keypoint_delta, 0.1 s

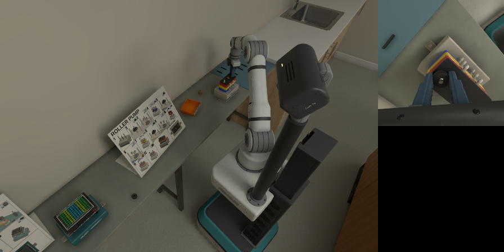R 290 928 1278, 0 100 0, 17 0 -98, 25. Base. Camera 1947, 0 75 66, 100 0 0

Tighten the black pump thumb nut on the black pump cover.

R501500499518500487481501515 B500500500
